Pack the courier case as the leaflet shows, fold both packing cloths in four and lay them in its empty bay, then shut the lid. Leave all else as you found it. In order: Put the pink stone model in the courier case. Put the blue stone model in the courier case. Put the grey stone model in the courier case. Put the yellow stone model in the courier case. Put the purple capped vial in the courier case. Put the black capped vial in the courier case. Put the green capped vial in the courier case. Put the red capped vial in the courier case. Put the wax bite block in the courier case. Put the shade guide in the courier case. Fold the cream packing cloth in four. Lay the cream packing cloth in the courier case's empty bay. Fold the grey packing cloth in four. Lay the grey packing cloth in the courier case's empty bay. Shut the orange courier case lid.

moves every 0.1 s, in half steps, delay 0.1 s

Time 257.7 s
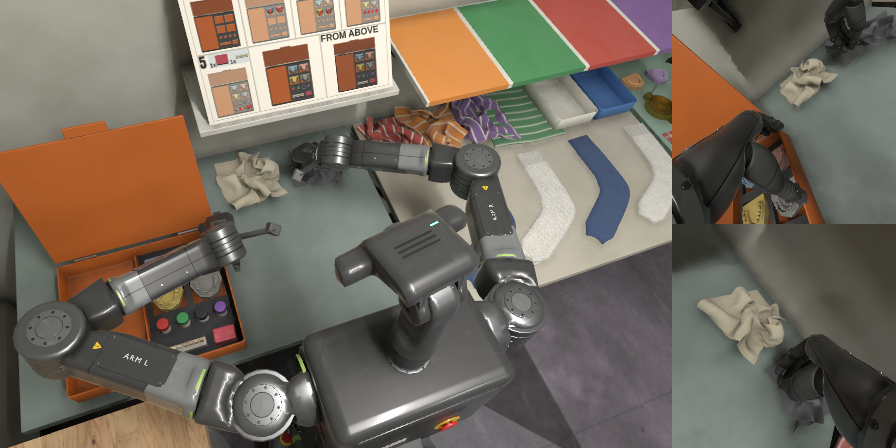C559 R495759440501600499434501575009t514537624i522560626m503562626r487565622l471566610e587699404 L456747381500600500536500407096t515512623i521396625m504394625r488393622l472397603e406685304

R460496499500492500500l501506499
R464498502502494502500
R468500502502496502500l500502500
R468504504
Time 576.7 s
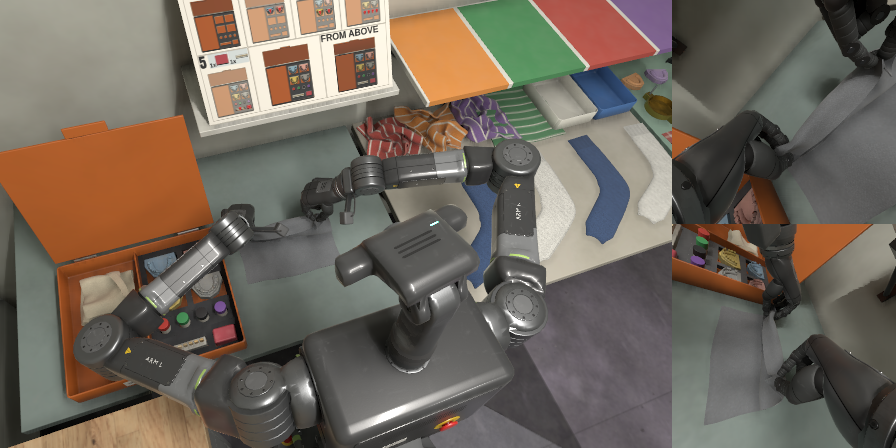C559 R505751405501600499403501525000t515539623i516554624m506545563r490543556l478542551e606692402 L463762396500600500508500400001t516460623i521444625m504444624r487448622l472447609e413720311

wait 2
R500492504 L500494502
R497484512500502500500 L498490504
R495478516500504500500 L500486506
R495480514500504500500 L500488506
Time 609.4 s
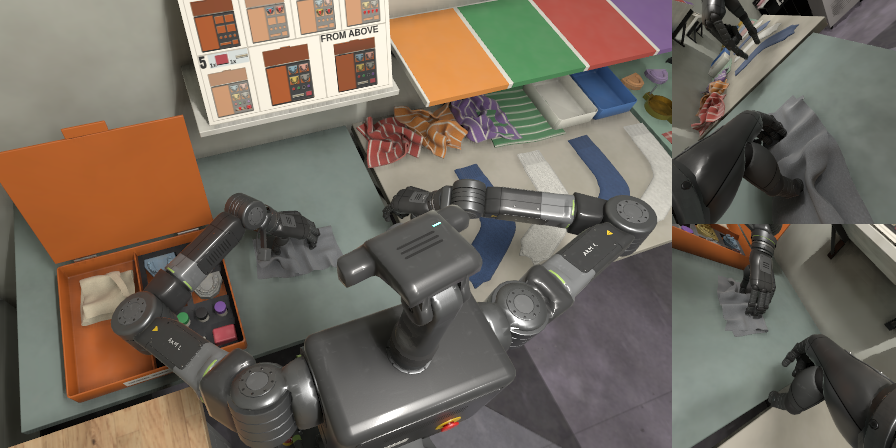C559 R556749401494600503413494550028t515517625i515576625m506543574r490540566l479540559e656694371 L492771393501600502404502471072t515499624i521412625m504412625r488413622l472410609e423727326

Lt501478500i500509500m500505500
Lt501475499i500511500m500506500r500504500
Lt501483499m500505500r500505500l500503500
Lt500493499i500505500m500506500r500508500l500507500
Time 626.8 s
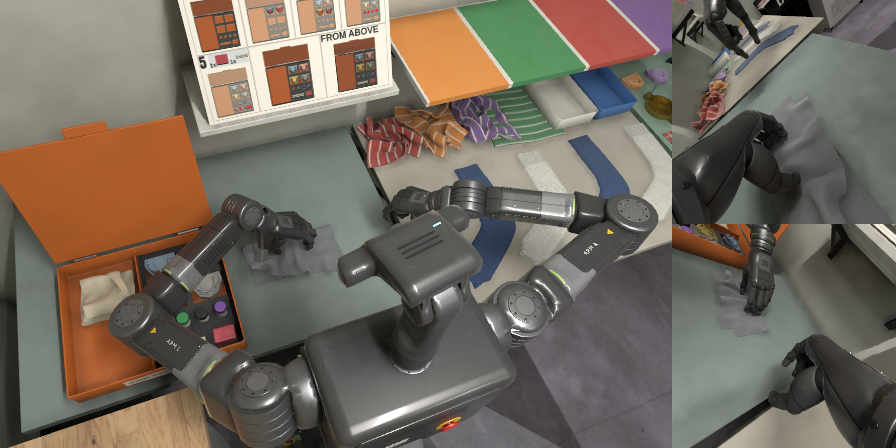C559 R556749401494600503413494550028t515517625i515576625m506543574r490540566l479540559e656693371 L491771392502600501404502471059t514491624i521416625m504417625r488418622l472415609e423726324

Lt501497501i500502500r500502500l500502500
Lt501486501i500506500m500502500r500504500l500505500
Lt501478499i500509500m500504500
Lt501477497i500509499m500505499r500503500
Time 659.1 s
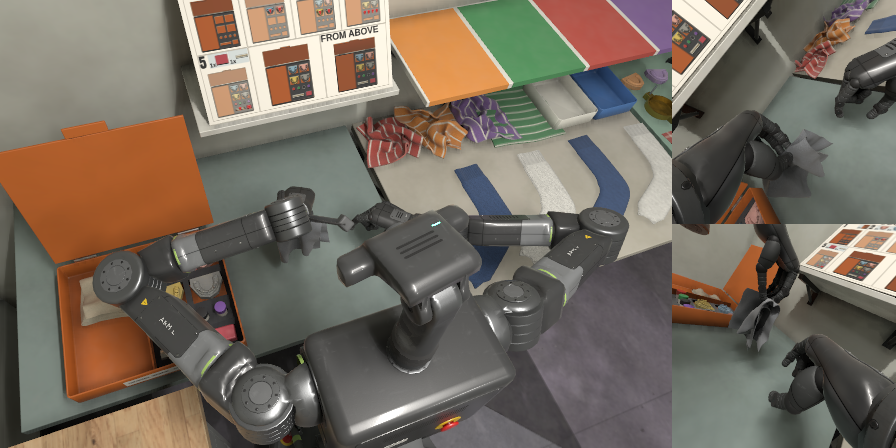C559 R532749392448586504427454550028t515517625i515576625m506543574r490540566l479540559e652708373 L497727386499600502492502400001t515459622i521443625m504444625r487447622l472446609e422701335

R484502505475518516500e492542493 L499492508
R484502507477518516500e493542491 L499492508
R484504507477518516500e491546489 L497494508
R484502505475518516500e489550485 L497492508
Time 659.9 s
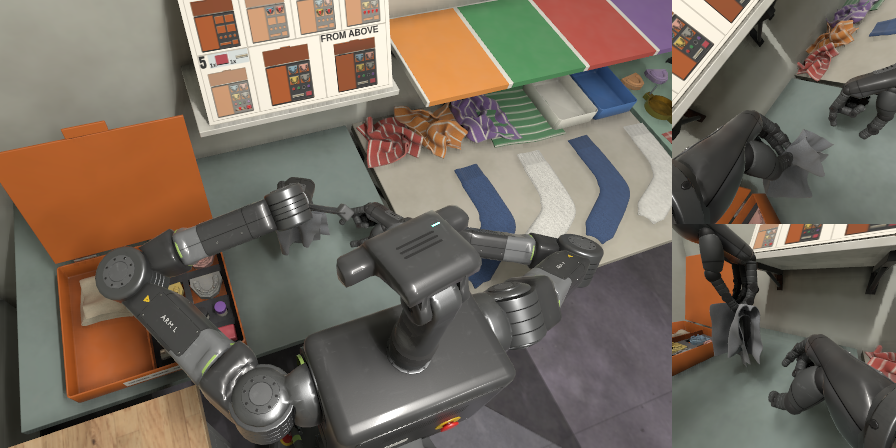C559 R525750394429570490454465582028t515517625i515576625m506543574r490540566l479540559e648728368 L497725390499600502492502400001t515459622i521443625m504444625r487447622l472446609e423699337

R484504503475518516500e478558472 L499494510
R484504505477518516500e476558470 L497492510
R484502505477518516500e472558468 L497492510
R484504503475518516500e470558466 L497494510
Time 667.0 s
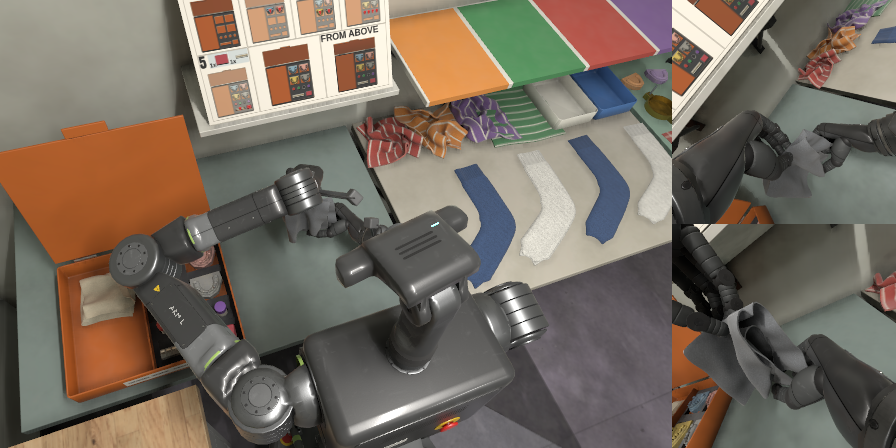C559 R502752398409541491490500600009t515530624i516563625m507544574r490540566l479540559e608771343 L501723397499600502492502400001t515459622i521443625m504444625r487447622l472446609e428698342

Rt500505499i500494499m500500499r500500499l500500499
Rt500502500i500499500m500500501r500501500l500499500
Rt500503499i500497499m501500500
Rt500498501i500502501m500500501r500500501
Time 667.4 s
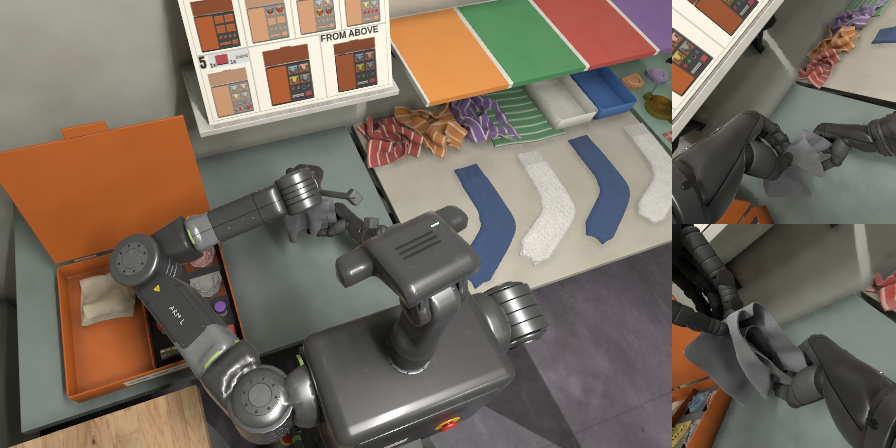C559 R502752398409541491490500600004t515533624i516560625m506543574r490540565l479539559e608771343 L501723397499600502492502400001t515459622i521443625m504444625r487447622l472446609e428698342

Rt500501500i500499500
Rt501505499i501495499m500500498r500500499l500501499
Rt500500501i500501500m500501500r500500501l500501500
Rm500500501r500500501
Rt499497501i499504501m500500501r500500501l501500501
hold
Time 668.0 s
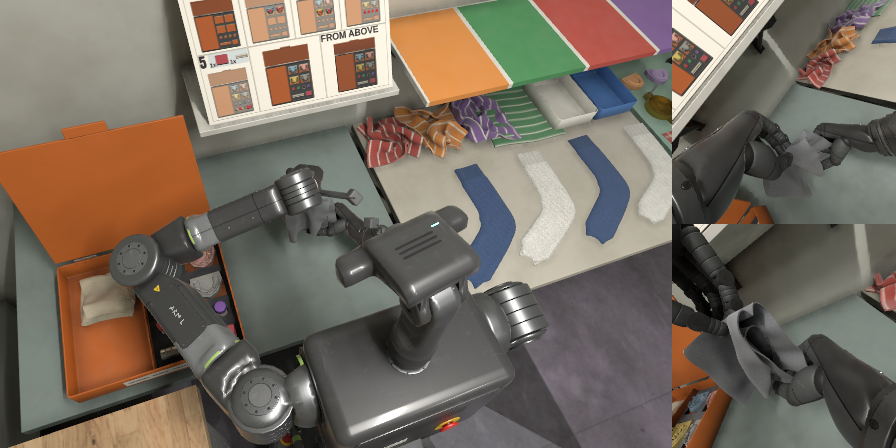C559 R502752398409541491490500600003t515533625i516560625m506544574r490540566l478540559e608771343 L501723397499600502492502400001t515459622i521443625m504444625r487447622l472446609e428698342

hold
Rt500506500i500496500
hold
Rt500506500i500495500
Rt500506500i501495500
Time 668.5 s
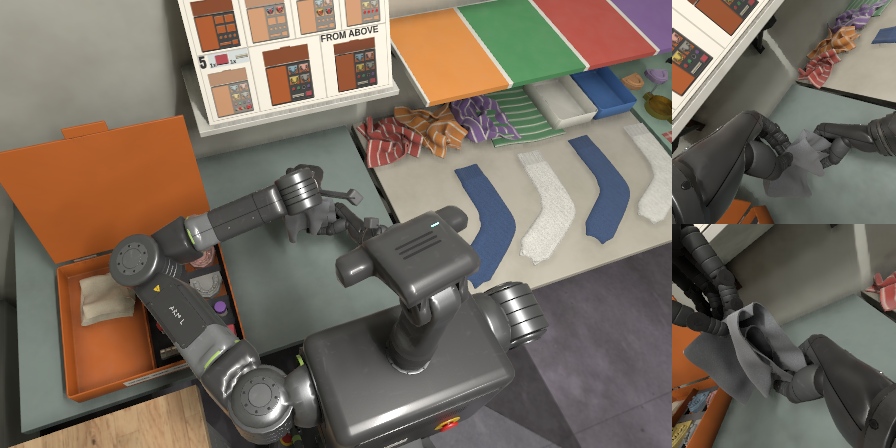C559 R502752398409541491490500600000t515537625i516558625m506544574r490540567l479539560e608771343 L501723397499600502492502400001t515459622i521443625m504444625r487447622l472446609e428698342

Rt500505500i501495500
Rt500506500i501495500
Rt500506499i501494499
Rt500507499i501493498
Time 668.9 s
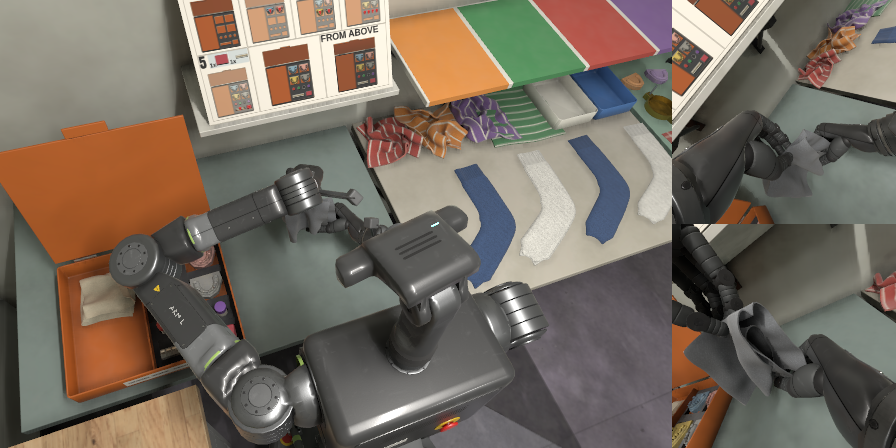C559 R502752398409541491490500600000t515541626i516555627m506544574r490540567l479539560e608771343 L501723397499600502492502400001t515459622i521443625m504444625r487447622l472446609e428698342

Rt500505499i500495499
Rt501509497i501490497m500500499r500500499l500500499
Rt501515495i502484495m500500497r500500497l500500497
Rt502518494i503481493
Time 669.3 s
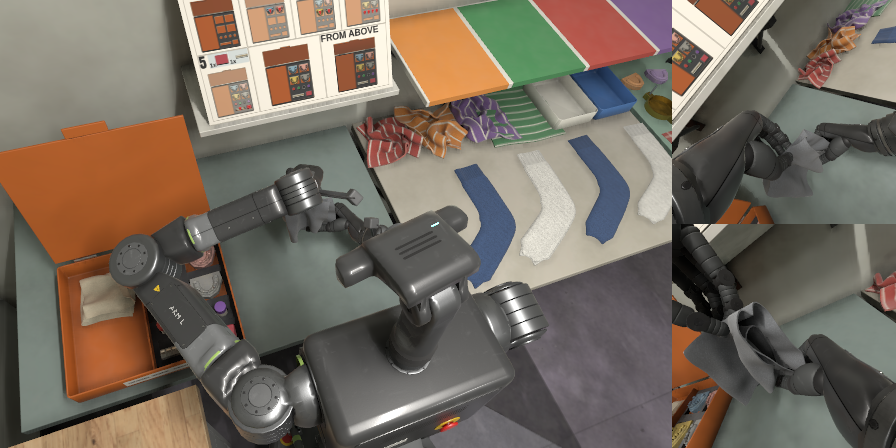C559 R502752398409541491490500600000t514541626i516554626m506544574r490540566l479539559e608771343 L501723397499600502492502400001t515459622i521443625m504444625r487447622l472446609e428698342

Rm500500497r500500497
Rm500500497r500500497l501501498
Rm500500497r500500497l501501498
Rm500500497r500500497l501501498
Rm500500497r500500497l500500498 L498498500500504500500
Rm500500497l500500498 L494500500500510500500
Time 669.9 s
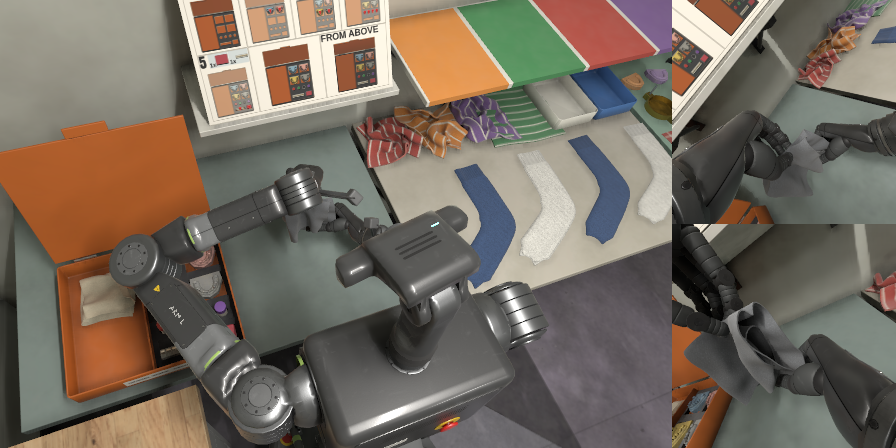C559 R502752398409541491490500600000t515541626i516553626m506544568r490540561l479540555e608771343 L501723397499600502492502400001t515459622i521443625m504444625r487447622l472446609e428698342

Rm500500497r500501497l500500498 L490500501500514500500
Rm500500497l500501498 L488500501500514500500
Rr500501498 L488500499500516500500
Rm500501498r500501498l500501498 L490500499500516500500
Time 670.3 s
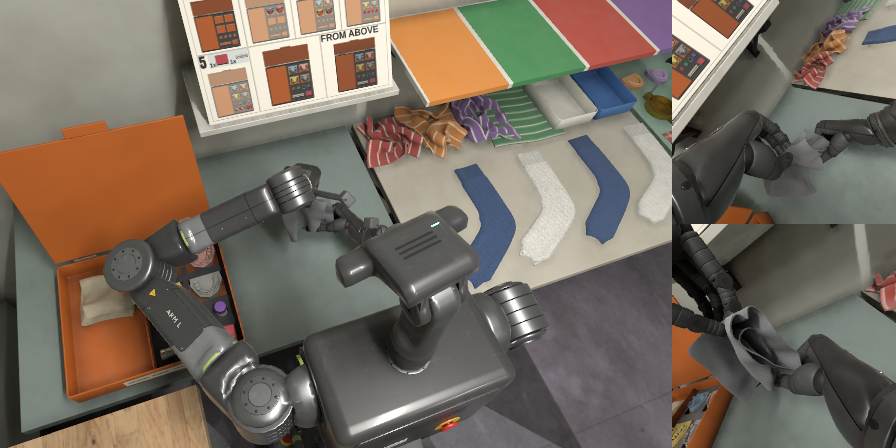C559 R502752398409541491490500600000t515541626i516553626m506544565r490541558l479541553e608771342 L499723397500600502484502401001t515459622i521443625m504444625r487447622l472446609e426699340

L488502499500514500500
Rt502518494r499501499 L490502501500516500500
Rr499502499 L490502501500516500500
L490500499500516500500
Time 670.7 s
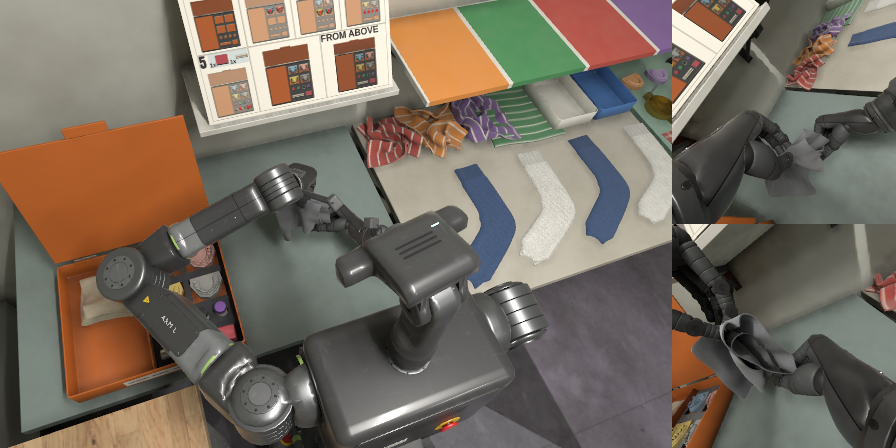C559 R502752398409541491490500600000t515541626i516553626m506545563r490542556l478542551e608771343 L497724397500600502472502404001t516459622i521443625m504444625r487447622l472446609e423700337

L490500499500516500500
L488500501500514500500
L488502501500514500500
L488504499500516500500
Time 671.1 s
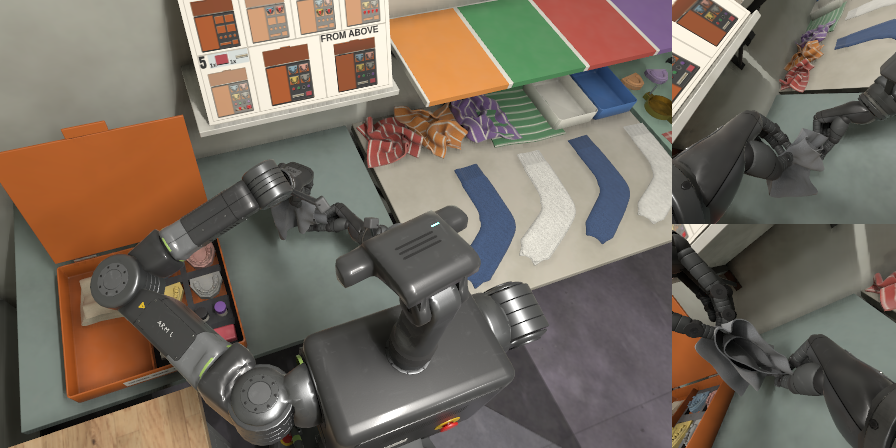C559 R502752398409541491490500600000t515541626i516553626m506545563r490543556l478542551e608771342 L494724397500600502461502408001t516459622i521443625m504444625r487447622l472446609e421701334

L490504497500516500500
L488504499500514500500
L490504499500516500500
L490504499500516500500
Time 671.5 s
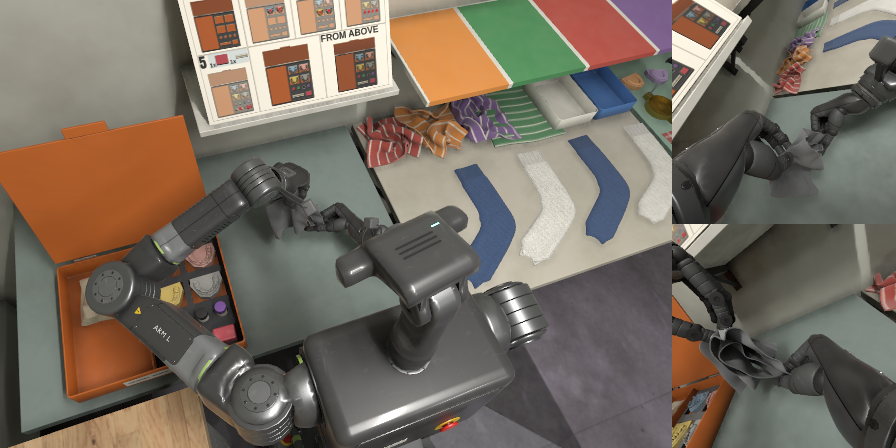C559 R502752398409541491490500600000t515541626i516553626m506545563r490543556l478542551e608771342 L492725397500600502451502413001t516459622i521443625m504444625r487447622l472446609e419703331

L490504499500516500500
L490506499500516500500
L490506499500516500500
L490506499500514500500e495500492
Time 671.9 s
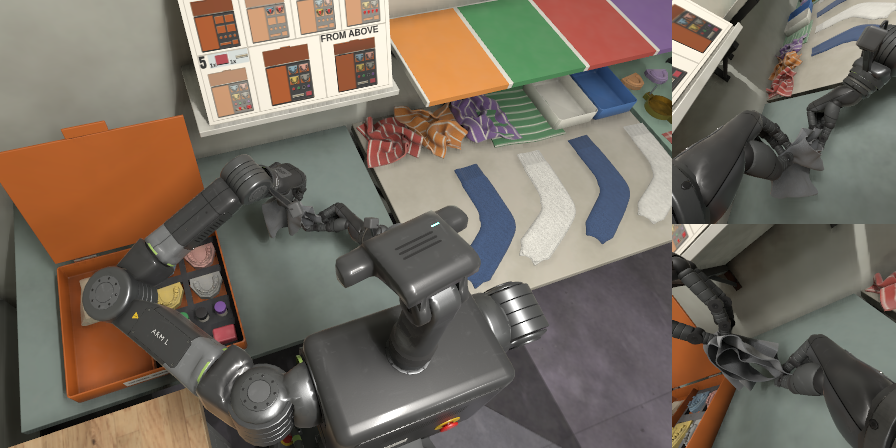C559 R502752398409541491490500600000t515541626i516553626m506545563r490543556l478542551e608771342 L490726397501600502441502419001t516459622i521443625m504444625r487447622l472446609e418704329

L488504501500514500500
L488504499500516500500
L490504499500516500500
L490504499500514500500
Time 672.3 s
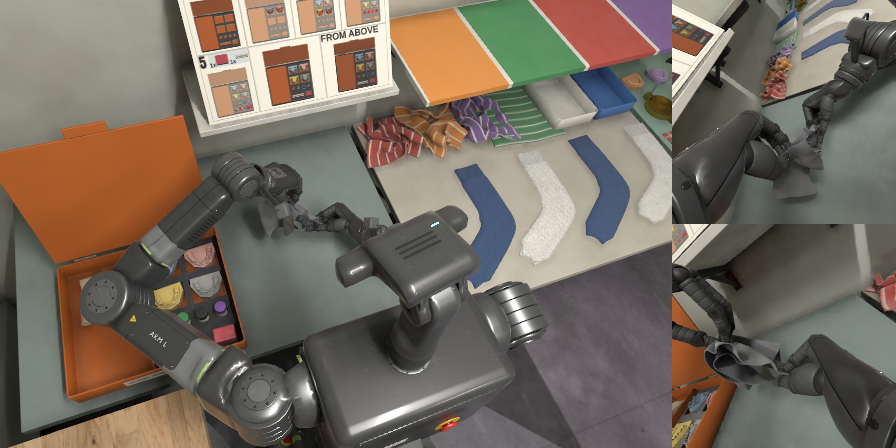C559 R502752398409541491490500600000t515541626i516553626m506545563r490543556l478542551e608771343 L487728397501600502432502427001t516459622i521443625m504444625r487447622l472446609e417705328

L492502499500512500500
hold
hold
hold
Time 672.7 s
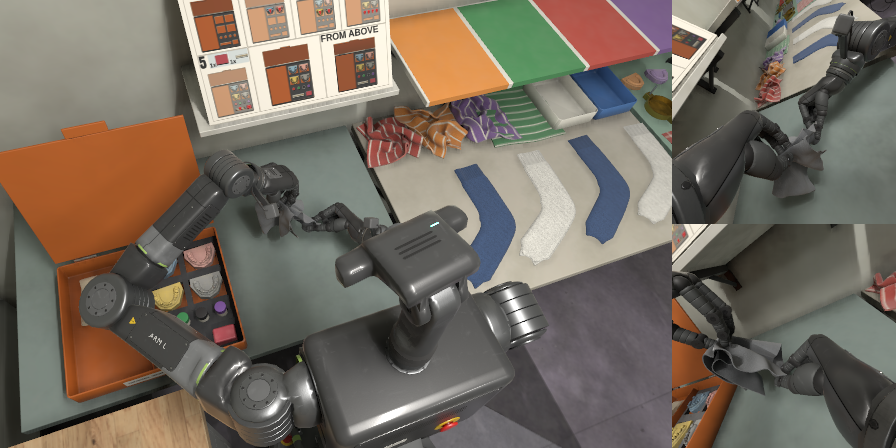C559 R502752398409541491490500600000t515541626i516553626m506545563r490543556l478542551e608771343 L485729398501600502426502432001t516459622i521443625m504444625r487447622l472446609e417706327

hold
hold
hold
hold
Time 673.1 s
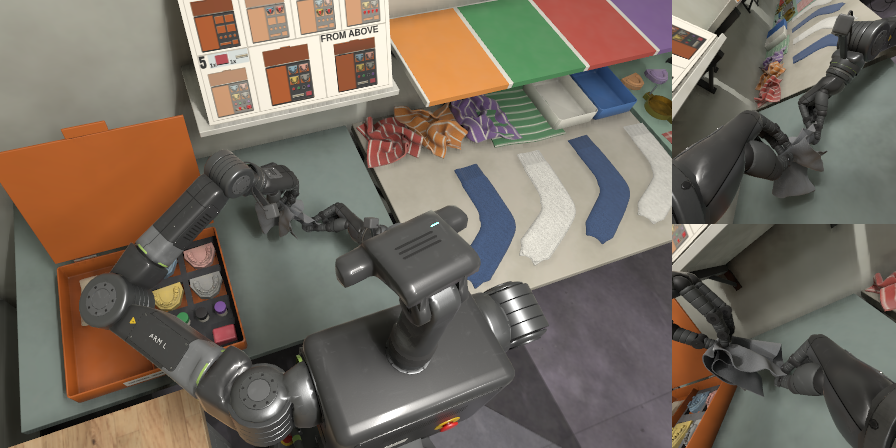C559 R502752398409541491490500600000t515541626i516553626m506545563r490543556l478542551e608771343 L485729398501600502426502432001t516459622i521443625m504444625r487447622l472446609e417706327

hold
R510498497500500498500 L506502496500506500500
R520498493500498496500 L512508495500512500500
R529498492500498494500 L516510493500514500500
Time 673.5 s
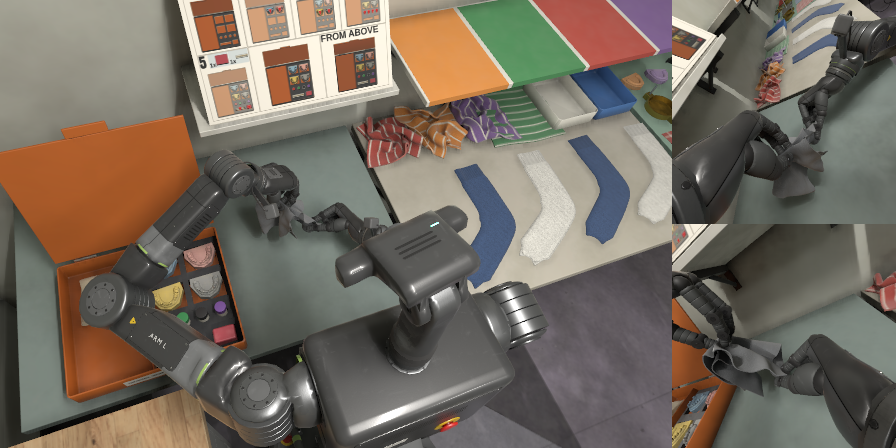C559 R503752398409542491490500600000t515541626i516553626m506545563r490543556l478542551e608770343 L485729397501600502425502434001t516459622i521443625m504444625r487447622l472446609e417706327

R529496492502498494500 L516508493500514500500
R528496494502498494500 L515508493500514500500
R524496494500498494500 L515508493500514500500
R520496495501498492500 L513508493500512500500
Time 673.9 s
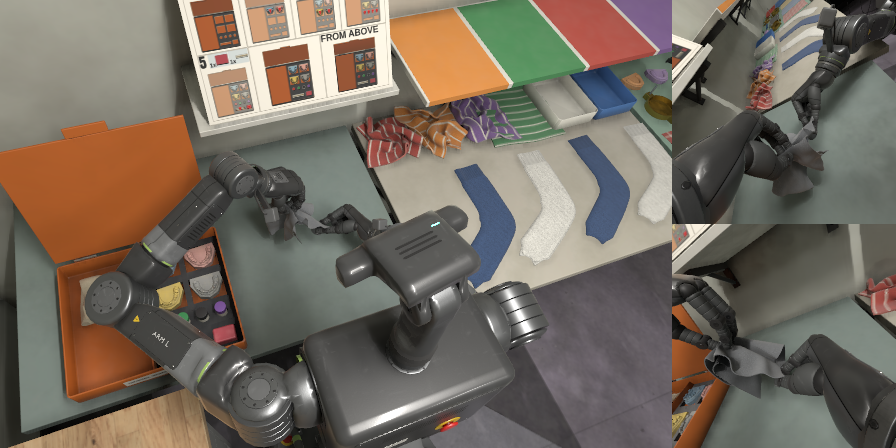C559 R508752397411545490489500599000t515541626i516553626m506545563r490543556l478542551e614769343 L489732396502600502419502442001t516459622i521443625m504444625r487447622l472446609e418708329

R514496497501498492500 L508508495500510500500
R510496499503496490500 L504506496500510500500
R508496499503494488500 L504506498500510500500
R508496499501494488500 L502506498502510500500
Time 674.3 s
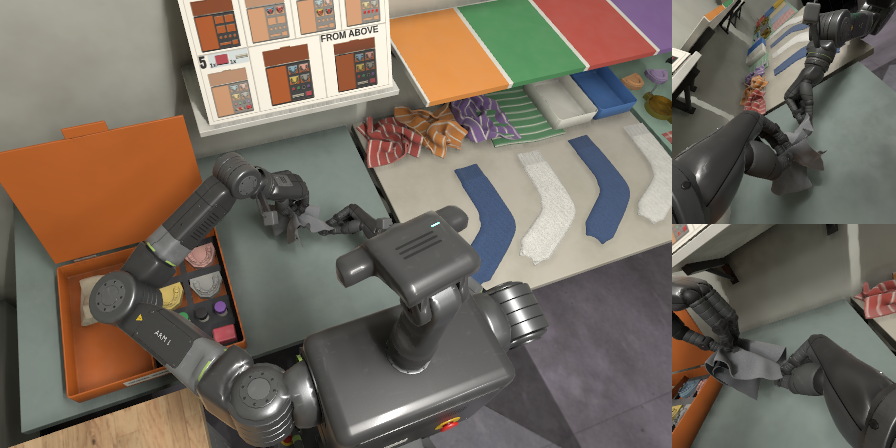C559 R512752396415551489487500599000t515542626i516553626m506545563r490543556l478542551e618767346 L491734395502600501414502449001t516459622i521443625m504444625r487447622l472446609e419709330

R508496499501494490500 L502506498500510502500
R508496497503496488500 L502506498500508500500
R508496497503496488500 L502506498500508500500
R508496499503494490500 L500506498500510500500
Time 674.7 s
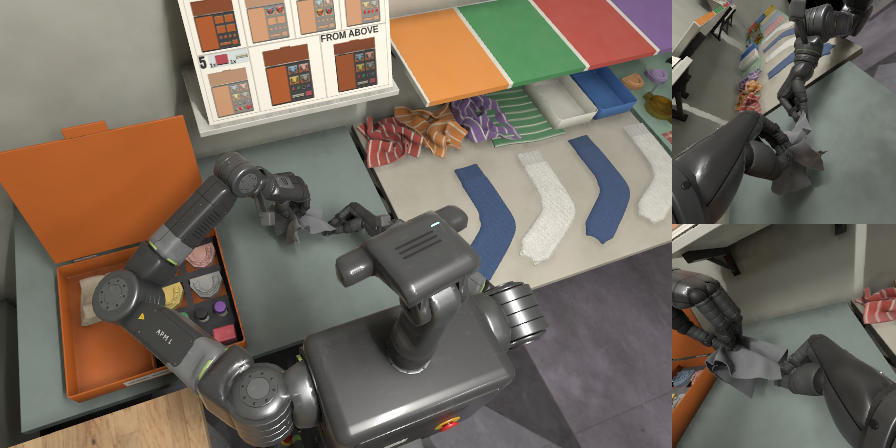C559 R514752396420558487483500599000t515542626i516553626m506545563r490543556l478542551e619764351 L491735395501600501411502455001t516459622i521443625m504444625r487447622l472446609e420710330

R508496499501494488500 L502506498500510500500
R508496499501496488500 L502506498500508500500
R508496499503496490500 L502506498500508500500
R506498498502496494500
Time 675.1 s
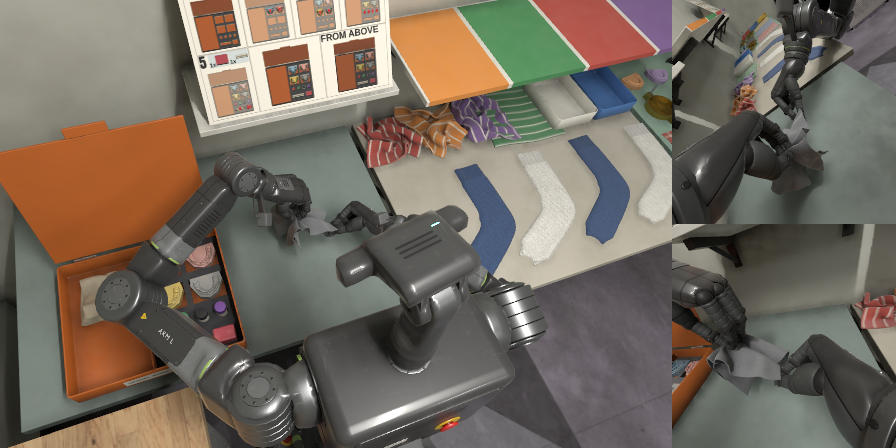C559 R516752396425565485480500598000t515542626i516553626m506545563r490543556l478542551e620762356 L491737395502600501408502461001t516459622i521443625m504444625r487447622l472446609e421711331

R502498498
L500498498
hold
hold
Re519480521
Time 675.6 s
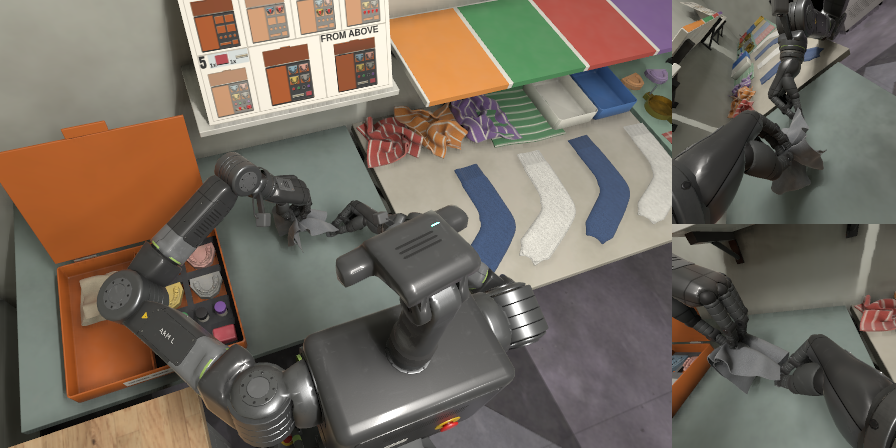C559 R516752396427567484478500598000t515542626i516553626m506545563r490543556l478542551e620761357 L491738395502600501407502463001t516459622i521443625m504444625r487447622l472446609e421712331

Re537454545
Re544440555
Re540434555
Re535434550
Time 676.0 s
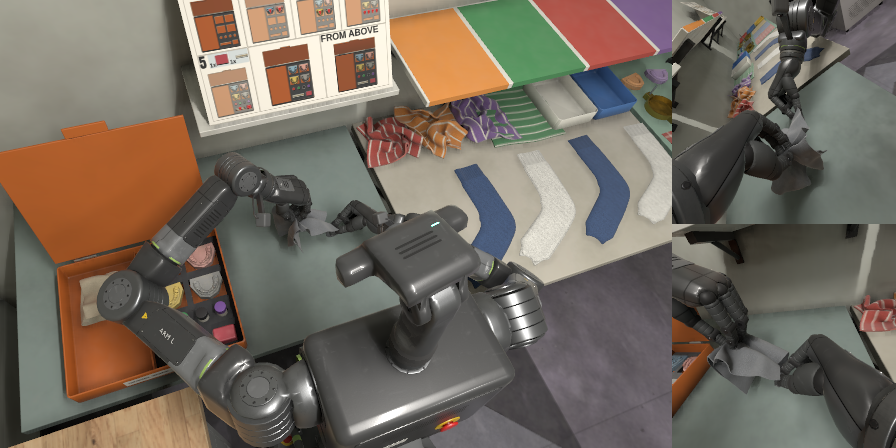C559 R516752396428567484478500598000t515542626i516553626m506545563r490543556l478542551e626753364 L491738395502600501407502463001t516459622i521443625m504444625r487447622l472446609e421712331

Re529434546
Re523434544
Re517436541
Re514438537
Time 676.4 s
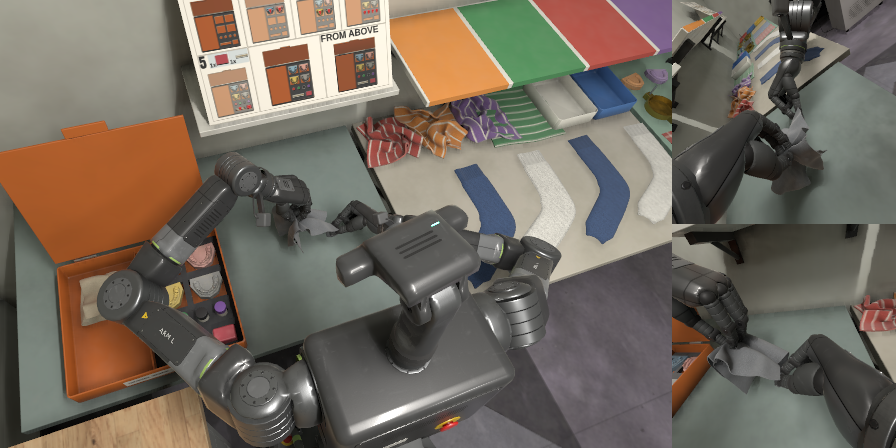C559 R516752396427567484478500598000t515542626i516553626m506545563r490543556l478542551e633740375 L491738395502600501407502463001t516459622i521443625m504444625r487447622l472446609e421712331

Re508440535
Re506440532
Re503458520
hold
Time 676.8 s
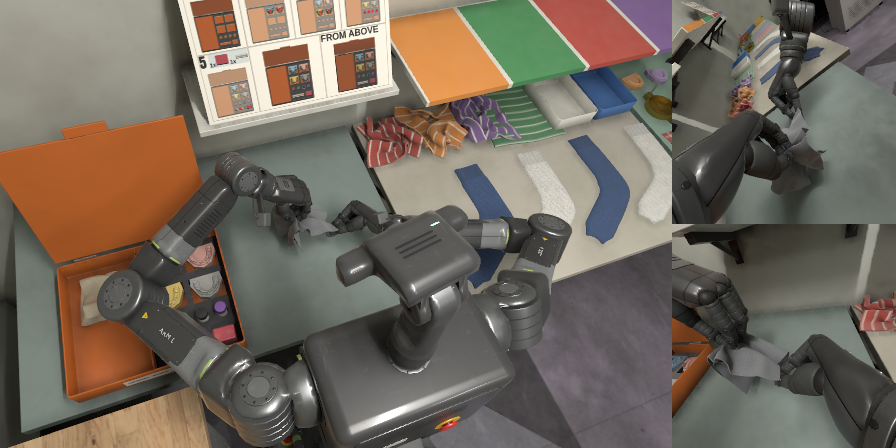C559 R516752396427567484478500598000t515542626i516553626m506545563r490543556l478542551e635727382 L491738395502600501407502463001t516459622i521443625m504444625r487447622l472446609e421712331

hold
hold
hold
hold
R504500496500498496500 L500510496
